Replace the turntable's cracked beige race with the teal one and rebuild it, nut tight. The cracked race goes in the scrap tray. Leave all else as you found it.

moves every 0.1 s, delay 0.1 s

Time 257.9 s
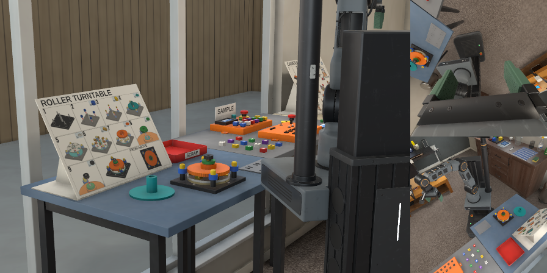C512 R626511711500600500597500523094e597483634

B499500518
B499500531
B500500543
B500500553
R499500500 B500500562
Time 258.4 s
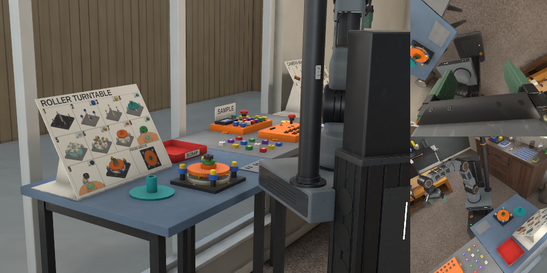C512 R614511713500600501594500535094e594483634

R499500500 B500500570
B500500575
B500500579
B500500580
B500500581
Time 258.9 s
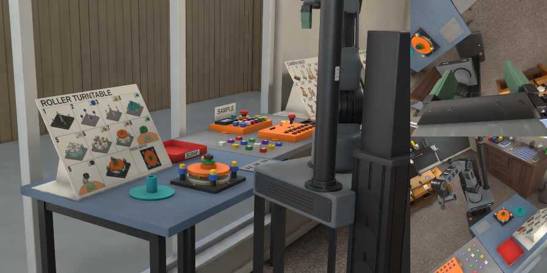C512 R585511714500600501581500559094e587483633

B500500578
B500500574
B500500568
B500500560
B500500550
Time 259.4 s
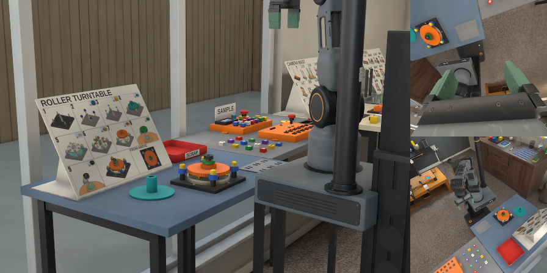C512 R558511707500600501563500578094e582483629

B500500540
B500500528
B500500516
R501500501
hold
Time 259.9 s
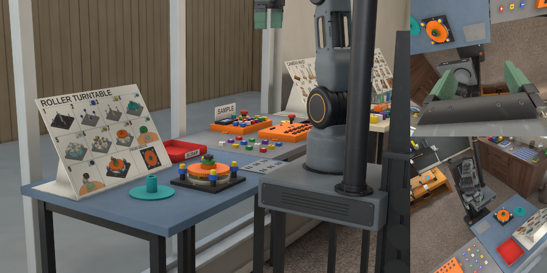C512 R549511703500600501555500583094e580483628

hold
hold
R495504494 B500500500
R488509487
R478515477
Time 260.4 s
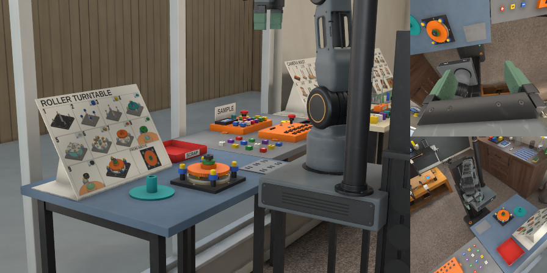C512 R547512701500600501556500583094e580482626

R470521470
R466524465499501500500
R466524464
R466525464
R466525464
